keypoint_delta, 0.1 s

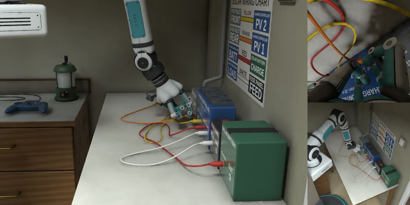R 118 409 1242, 58 82 -1, 82 -58 -1, 25, tips 0 28 100, 26 -8 108, 12 12 146, -12 11 146, -25 -8 109. Base. Camera 456, 0 28 96, 100 0 0

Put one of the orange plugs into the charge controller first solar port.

R509499499514490501487509501t500500500i500500500m488496495r511497496l501500500 B500500500
